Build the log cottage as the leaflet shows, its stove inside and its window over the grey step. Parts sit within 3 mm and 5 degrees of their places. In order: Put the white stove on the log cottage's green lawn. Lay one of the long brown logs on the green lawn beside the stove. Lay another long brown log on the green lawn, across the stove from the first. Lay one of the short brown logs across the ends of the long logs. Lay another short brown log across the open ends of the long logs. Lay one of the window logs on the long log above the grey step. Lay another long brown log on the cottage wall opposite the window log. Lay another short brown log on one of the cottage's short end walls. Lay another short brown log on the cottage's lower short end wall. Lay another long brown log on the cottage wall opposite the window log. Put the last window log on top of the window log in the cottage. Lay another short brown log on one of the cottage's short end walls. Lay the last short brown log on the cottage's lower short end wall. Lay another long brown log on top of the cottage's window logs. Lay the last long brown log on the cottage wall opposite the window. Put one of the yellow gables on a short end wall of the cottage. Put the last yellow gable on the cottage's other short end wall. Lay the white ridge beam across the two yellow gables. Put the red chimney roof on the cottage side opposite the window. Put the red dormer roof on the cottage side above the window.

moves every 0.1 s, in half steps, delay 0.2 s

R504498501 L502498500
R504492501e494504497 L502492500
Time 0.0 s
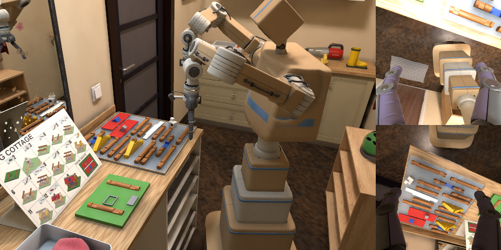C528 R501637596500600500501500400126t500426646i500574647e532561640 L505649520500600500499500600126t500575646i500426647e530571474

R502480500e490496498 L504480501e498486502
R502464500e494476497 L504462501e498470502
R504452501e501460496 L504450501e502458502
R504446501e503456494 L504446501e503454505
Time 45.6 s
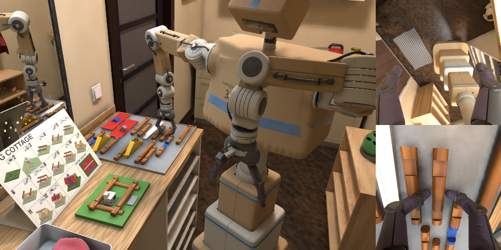C528 R475707607500600499595500468025t500478645i500520646e467582603 L533629406500600500427500568126t500575646i500426647e584552392

Rt500505500i500494500
Rt500506500i500494500
Rt500502499i500497499
Rt500506497i500490496
Rt500511495i500483493
R500492498t500515493i500478490
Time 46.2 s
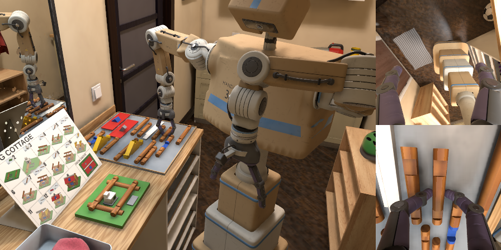C528 R475707607500600499595500468019t500483647i500518648e467581603 L533629406500600500427500568126t500575646i500426647e584552392

R502482498t500514494
R504470501t500514494e511472506
R502464500e506466501
R502474500
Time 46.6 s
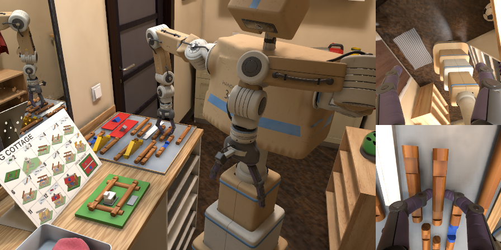C528 R475706607500600500595500468016t500484646i500516646e469580604 L533629406500600500427500568126t500575646i500426647e584552392

hold
hold
hold
R497478493500496500500
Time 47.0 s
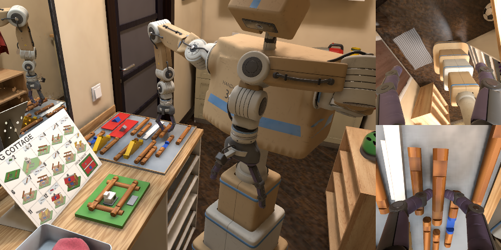C528 R475701607500600500595500468016t500484646i500516646e470575604 L533629406500600500427500568126t500575646i500426647e584552392

R487460483500488500500
R463452458500476500500
R437452433500464500500
R424464420502456500500
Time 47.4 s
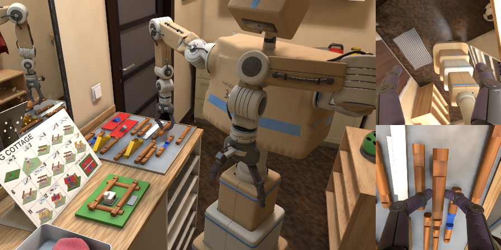C528 R473697605500600500596500472016t500484646i500516646e472570605 L533629406500600500427500568126t500575646i500426647e584552392

R417478413500454500500
R415488411500454500500
R418492409500454500500
R423492402500454500500
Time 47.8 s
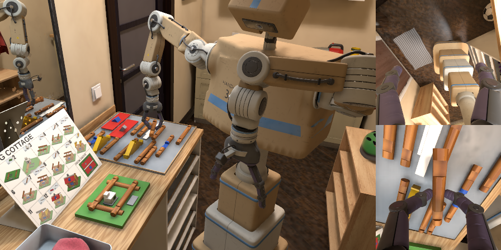C528 R457690589500600500600500502016t500484646i500516646e470566603 L533629405500600500427500568126t500575646i500426647e584552392

R430494397500454500500
R441494393500454500500
R452494387502454502500
R467494384502454502500
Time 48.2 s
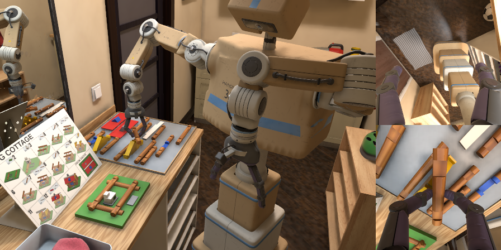C528 R440689568501600500593499537016t500484646i500516646e461577597 L533629406500600500427500568126t500575646i500426647e584552392

R482494379500454500500
R499494378500456500500
R513494378502456500500e459546407
R522498374502454500500e457524392
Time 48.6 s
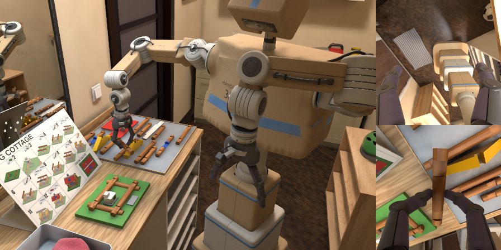C528 R432688542501600500575500567016t500484646i500516646e452593585 L533629406500600500427500568126t500575646i500426647e584551392

R523504378500454502500e463508385
R523520388500458500500e474504389
R523534403500462500500e486512393
R517540434500472502500
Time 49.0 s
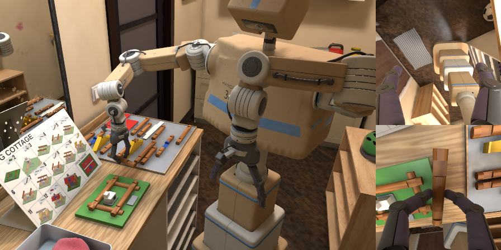C528 R435689515501600500548499588016t500484646i500516646e443600563 L533629405500600500427500568126t500575646i500426647e584552392

R510538469500486502500
R506520491
R504504499
hold
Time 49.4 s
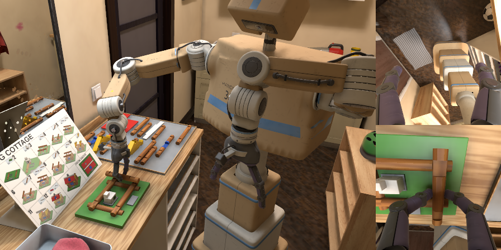C528 R438697500501600501528499596016t500484646i500516646e442603547 L533629405500600500427500568126t500575646i500426647e584552392

hold
R502496500500498500500
hold
R504498501
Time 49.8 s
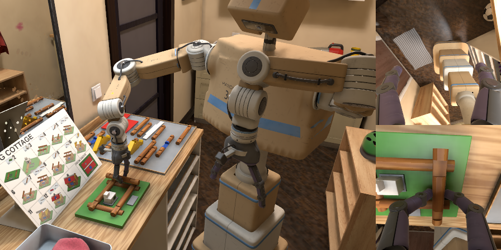C528 R438698500500600501529499596016t500484646i500516646e442604546 L533629406500600500427500568126t500575646i500426647e584552392

R504502501
R504508501
R504512501
R504512501
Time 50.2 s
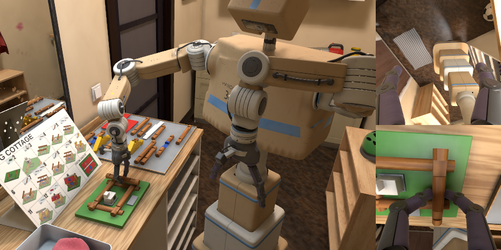C528 R439699500501600501528499596016t500484646i500516646e442604546 L533629406500600500427500568126t500575646i500426647e584552392

R504510503
R502506502
R502502500
hold
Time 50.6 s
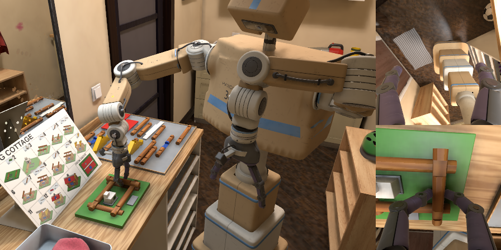C528 R439702500501600501528499596016t500484646i500516646e443606546 L533629406500600500427500568126t500575646i500426647e584552392

hold
Rt500507498i500489496
Rt500500501i500499500
Rt500498500i500502500
Rt500497500i500503500
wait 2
Ri500501500
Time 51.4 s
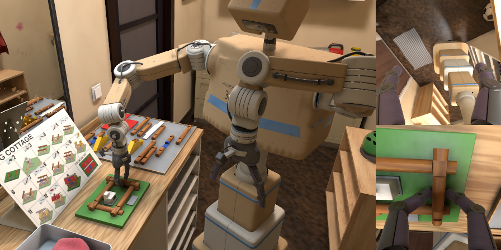C528 R439703500501600501528499596021t500481646i500519647e443606546 L533629406500600500427500568126t500575646i500426647e584552392

Rt500499500i500501500
R502494500i500501500
R502488500t500499500
R502478500t500499500
R504468501
R501454515502508500500
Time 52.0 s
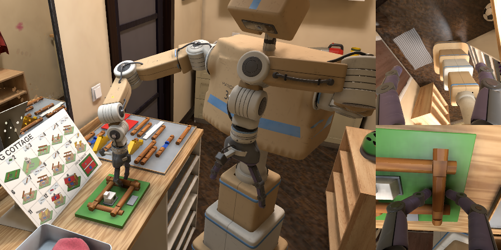C528 R439702500501600501528499596025t500479646i500520647e443606546 L533629406500600500427500568126t500575646i500426647e584552392

R494436540504522499500e489452524
R486438571508534500500e491438547
R481456600511542498500
R478478616511548498500
